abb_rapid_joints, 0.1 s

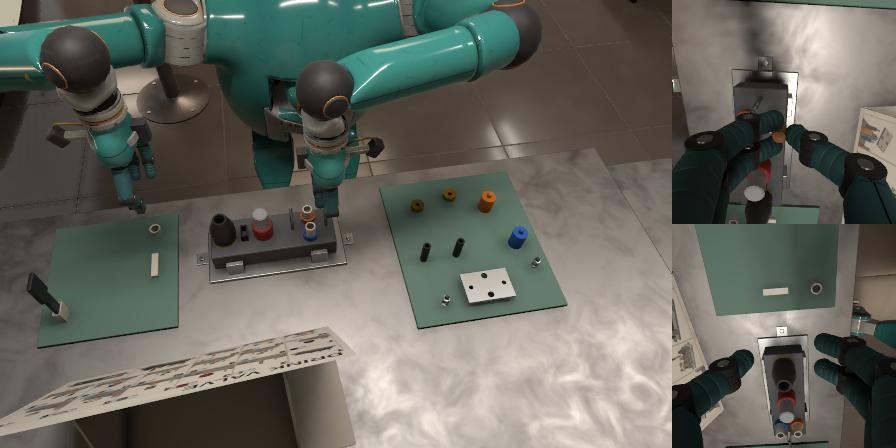R joints 118 87 -56 105 113 -112 -127, 446 -292 206, 0 1 -100, -100 1 0, 48, tips 0 -33 146, 12 32 146, -12 32 147. L joints 139 42 -83 86 -65 93 75, 483 -12 156, 0 1 -100, 100 1 0, 1, tips 0 9 145, 12 -8 147, -12 -8 146. Torso joints 378. Base. Camera 979 -81 821, -56 9 -82, 16 99 1
T_ROB_R: MoveAbsJ [118.2,87.0,-56.3,105.3,113.4,-112.1,-126.7], vmax, fine, tool0;
T_ROB_R: g_MoveTo 47.8;
T_ROB_R: Set_thumb [0.0,-33.0,145.5];
T_ROB_R: Set_index [11.5,31.8,146.5];
T_ROB_R: Set_middle [-11.5,32.1,146.9];
T_ROB_L: MoveAbsJ [139.1,41.5,-83.4,86.0,-64.9,92.6,74.9], vmax, fine, tool0;
T_ROB_L: g_MoveTo 0.5;
T_ROB_L: Set_thumb [0.0,9.3,145.4];
T_ROB_L: Set_index [11.5,-8.3,146.6];
T_ROB_L: Set_middle [-11.5,-8.3,146.3];
Set_torso [378.1];
Set_base [0.0,0.0,0.0];

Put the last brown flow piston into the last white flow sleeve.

T_ROB_R: MoveAbsJ [118.1,87.0,-56.4,105.3,113.4,-112.0,-126.7], vmax, fine, tool0;
T_ROB_R: g_MoveTo 48.2;
T_ROB_R: Set_thumb [0.0,-33.2,145.5];
T_ROB_R: Set_index [11.5,31.2,146.4];
T_ROB_R: Set_middle [-11.5,31.9,146.9];
T_ROB_L: MoveAbsJ [139.1,38.6,-84.2,85.8,-65.0,90.5,77.0], vmax, fine, tool0;
T_ROB_L: g_MoveTo 0.0;
T_ROB_L: Set_thumb [0.0,5.7,143.9];
T_ROB_L: Set_index [11.5,-5.2,145.5];
T_ROB_L: Set_middle [-11.5,-6.8,145.1];
Set_base [-0.2,0.1,0.0];
